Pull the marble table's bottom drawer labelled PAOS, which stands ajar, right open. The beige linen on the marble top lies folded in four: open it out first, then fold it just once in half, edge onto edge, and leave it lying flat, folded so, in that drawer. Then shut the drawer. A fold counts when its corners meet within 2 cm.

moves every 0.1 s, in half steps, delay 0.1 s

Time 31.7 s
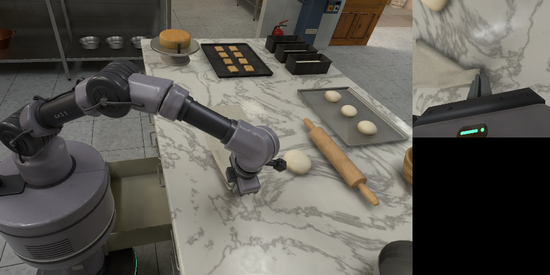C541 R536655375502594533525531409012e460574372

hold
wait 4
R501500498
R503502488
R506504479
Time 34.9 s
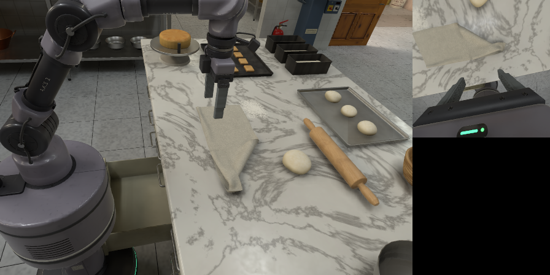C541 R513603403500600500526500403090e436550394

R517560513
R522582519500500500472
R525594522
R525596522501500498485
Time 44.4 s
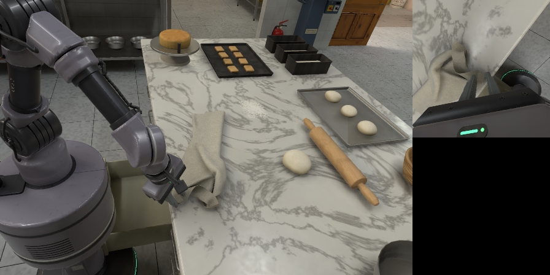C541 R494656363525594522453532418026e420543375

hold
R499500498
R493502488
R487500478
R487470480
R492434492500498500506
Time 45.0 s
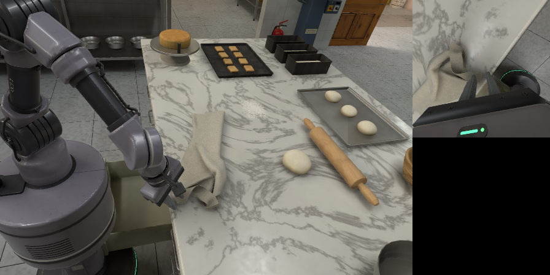C541 R492657361525594522453532418026e419543374

R495412511498492501500
R496410530495486505517
R495414548492480506500
R496420561490476506527
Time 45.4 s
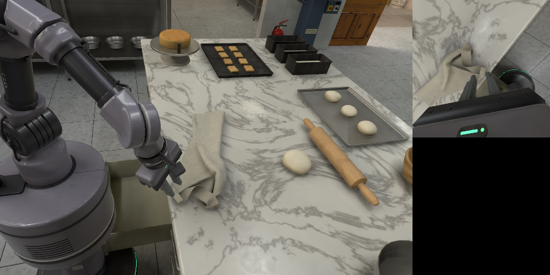C541 R491640363524595521458530414026e411540379

R496422565490474506500
R496422565492474508511
R496422565492474508500
R496422567492474506511
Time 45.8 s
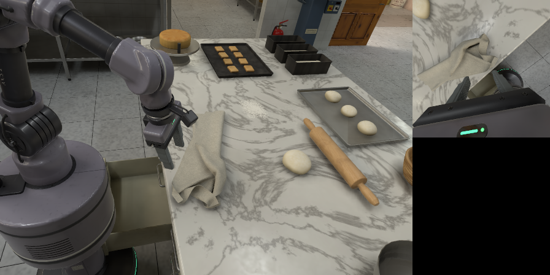C541 R490622376516597517473521406064e404538385

R496422567492472506500
R496422567492472508510
R496424567492474508500
R496424567492474506511
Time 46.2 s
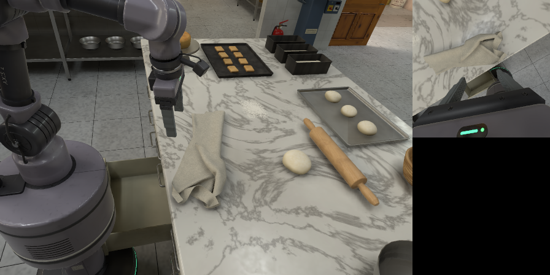C541 R489607388510599512490513401084e403538388

R496422565492474506500
R496422565492474508510
R496426565492474508500
R497432562492476506504
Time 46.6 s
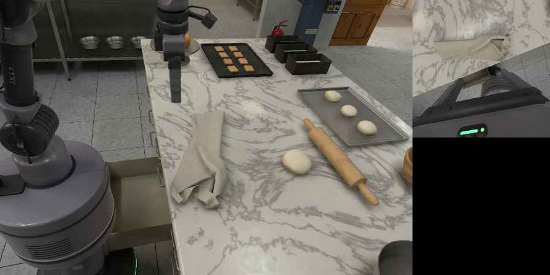C541 R488587404504600505511504401106e409539391

R497448547495482505500
R500468531497488503500
R500484515
hold
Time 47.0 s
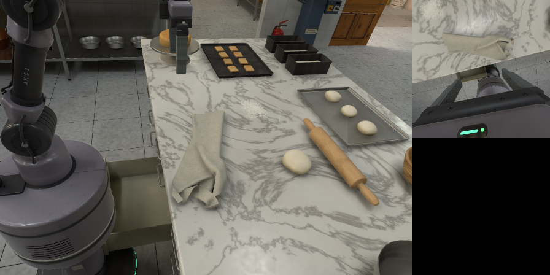C541 R487576414501600500524500403110e417541396

R499500502
hold
R502502501500498500500
R512510495500490500500
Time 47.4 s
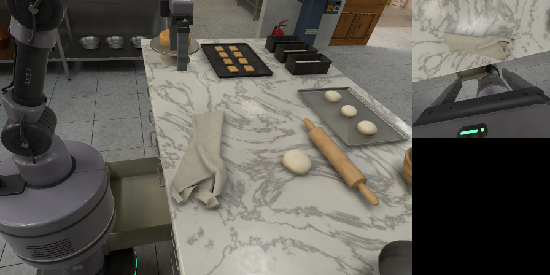C541 R487575415500600500525500403110e418541396

R524522488500482500494
R545540479498470499500
R563554474497458497490
R574562473497450495500
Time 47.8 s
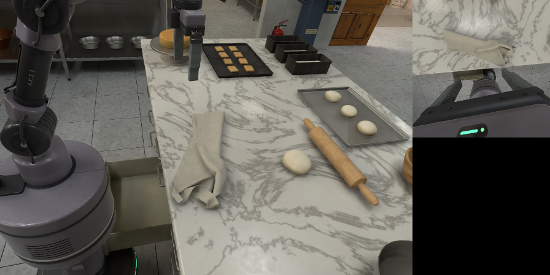C541 R493580412500600500538500408110e421543396

R577564469497448495486
R575564469497448495500
R577564468498448493495
R577564469498448493500
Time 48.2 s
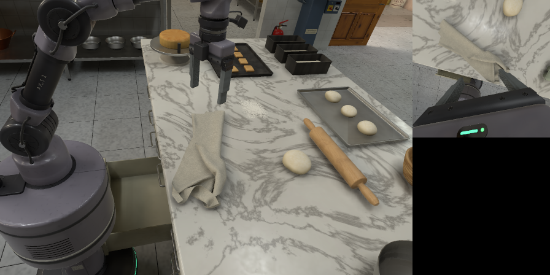C541 R511596405502600499574497433090e432547395

R577564469498448493496
R579564470498448493500
R577564468498450493496
R577564469498450493500
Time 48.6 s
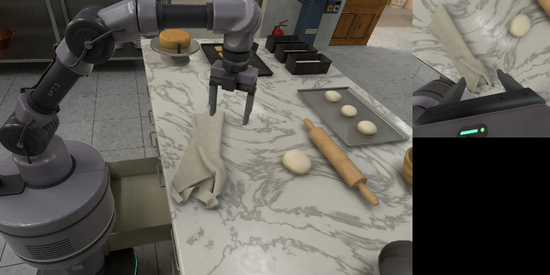C541 R527610399505600499594495466082e444555394

R572558472498452493500
R556544478497464495500
R535528485499478496500
R519514493499488496500
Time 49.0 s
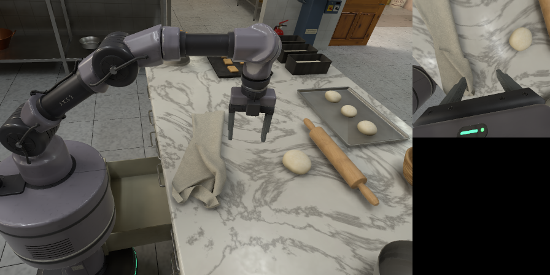C541 R540622393507600500600493496082e456567391

R507504498499496498497
R502498501501500498497
R502498501500500500497
R500500500500500500500
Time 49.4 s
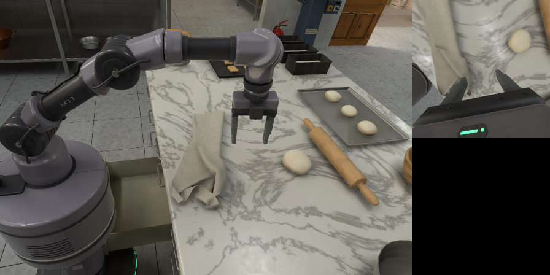C541 R542622393509600500600491500079e457569391

hold
hold
hold
hold
R491510495499502502497
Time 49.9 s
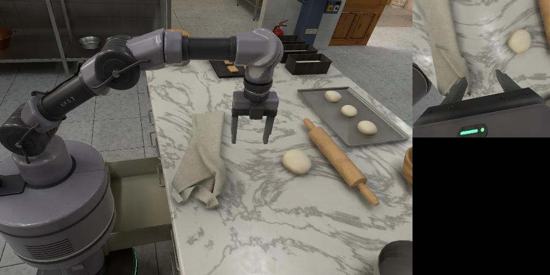C541 R542623393509600500600491500079e458569391

R478524490499504502488
R462542481501506504500
R447556475500508508478
R443566474499508510500
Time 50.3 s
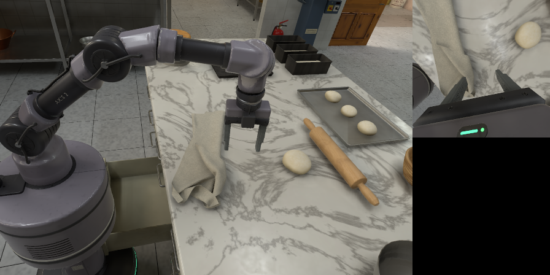C541 R536630390506600500600494496074e453564390

R444568476499508510493
R460560481500506506500
R478554490501504504500
R490550497
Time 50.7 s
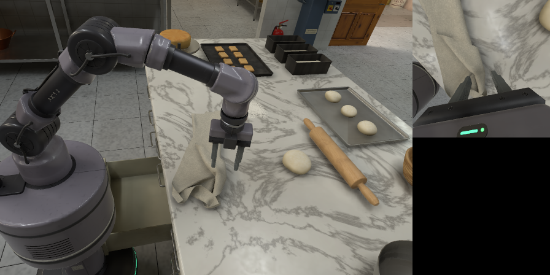C541 R526644385501600500600499491056e448558387

R498548499
R500540500
R500532500
R500518500
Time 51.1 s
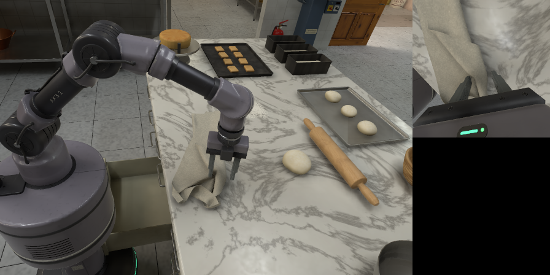C541 R525653385500600500600500490056e450560387

hold
hold
R500500500500500500489
hold
hold
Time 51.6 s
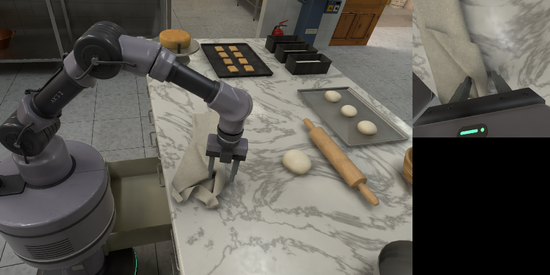C541 R525655385500600500600500490056e450561387

hold
R500500500500500500489
hold
R500500500500500500490
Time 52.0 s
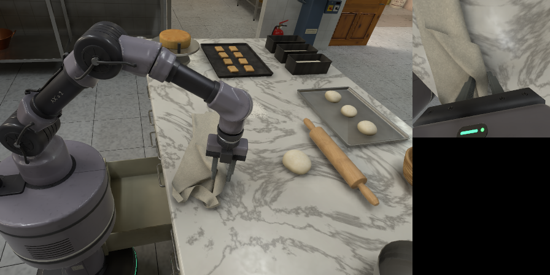C541 R525655385500600500600500490034e450561387

hold
R500500500500500500497
hold
R500500500500500500490
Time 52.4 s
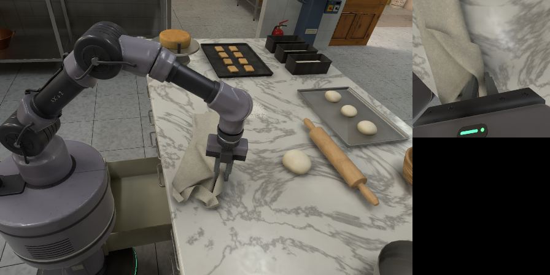C541 R525655385500600500600500490021e450561387

hold
hold
hold
R500498500500500500495
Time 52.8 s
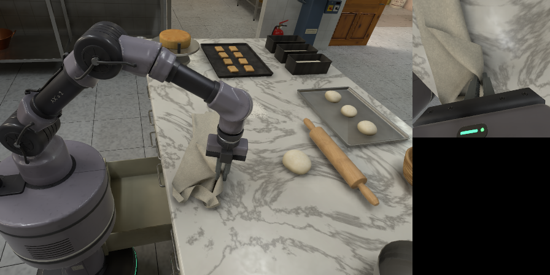C541 R525655385500600500600500490011e450561387

R500500500500500500495
hold
hold
hold
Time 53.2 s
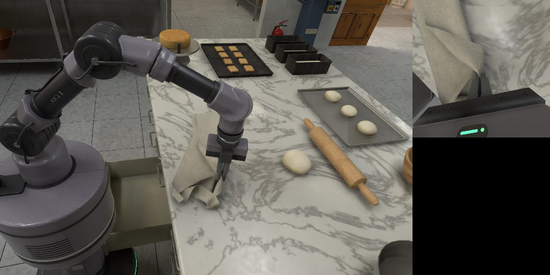C541 R525655385500600500600500490004e450561387

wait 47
R500498500
hold
hold
hold
R502498501
R502488501
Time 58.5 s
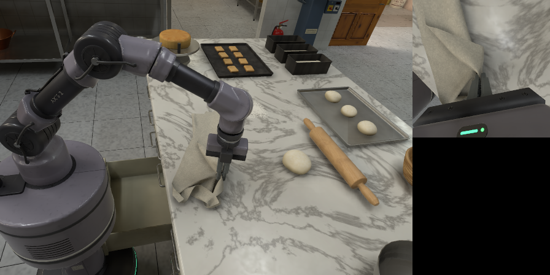C541 R525655385500600500600500490004e450561387

R502474501
R504456501
R508444502
R512440501
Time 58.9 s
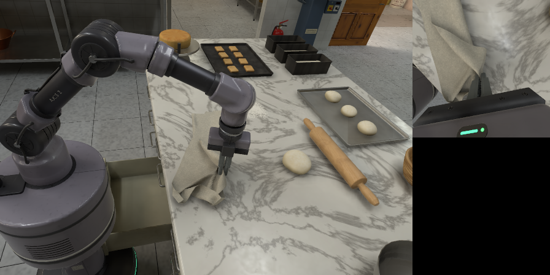C541 R526648385500600500600500490004e449560387

R518438503
R526440503
R528446504
R524460503
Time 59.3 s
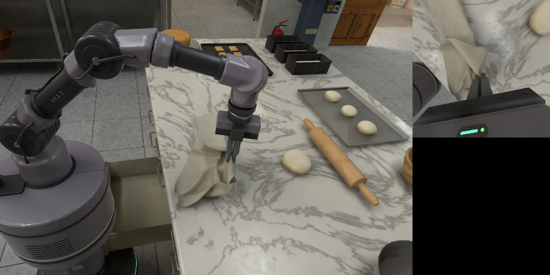C541 R530634386500600500600500490004e450561388

R516474500
R508486500
hold
hold
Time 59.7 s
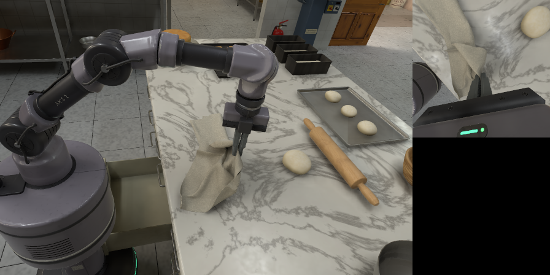C541 R533629386500600500600500490004e454565388

hold
hold
hold
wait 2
R517496498500502494500
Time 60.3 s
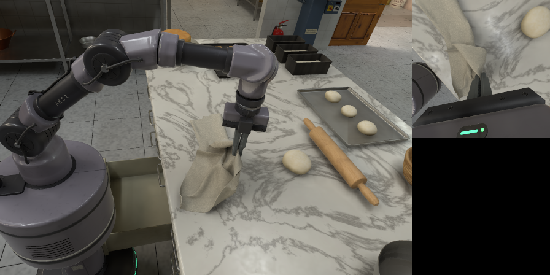C541 R533629386500600500600500490004e454565388

R538494498499504487500
R563492497499508481500
R582492496501512473500
R591496494502512469500
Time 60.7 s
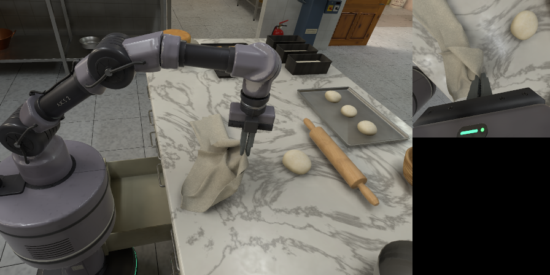C541 R541628386508600500599492487004e457568388

R589502492500512469500
R588510489500512469500
R584516490502510469500
R567514492503508474500
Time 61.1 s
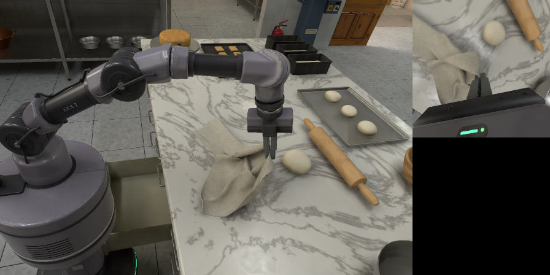C541 R560628384528596499594473478004e462575387

R547510494501506482500
R526504497499502487500
R513500499500500494500
hold
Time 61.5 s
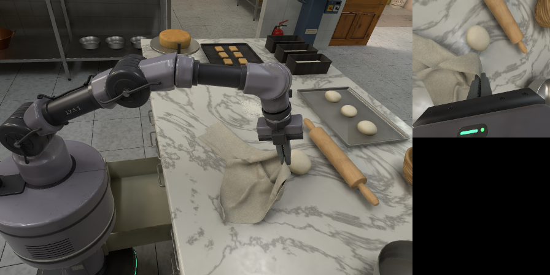C541 R570631383540592499588461474004e464577387

hold
hold
hold
R496512501497500495500
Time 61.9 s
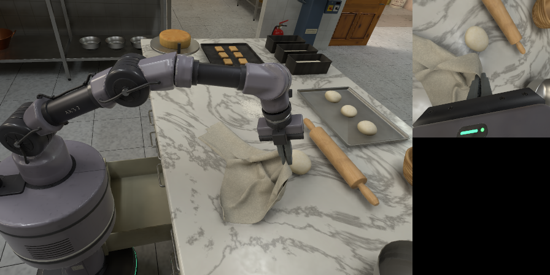C541 R570631383541591499588460474004e463577387

R489528501494500490500
R479538502492498485500
R474546503488498482500
R465546507488498484500
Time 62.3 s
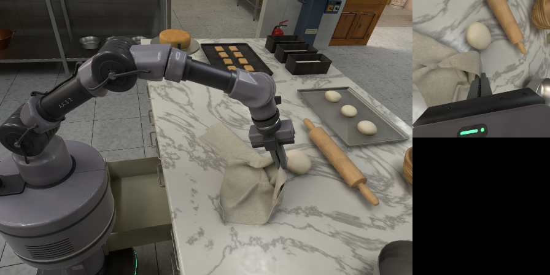C541 R568636383547588496585454476004e457568388

R456542509491496487500
R450536509494494490500
R445532510496496493500
R445528512495496495500
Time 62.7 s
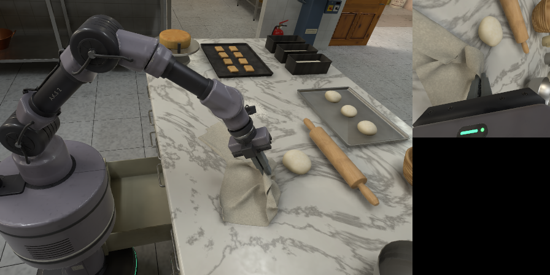C541 R558646385557582491580442483004e448558390

R443524511497498497500
R442520509
R442516509500500500500
R450514509
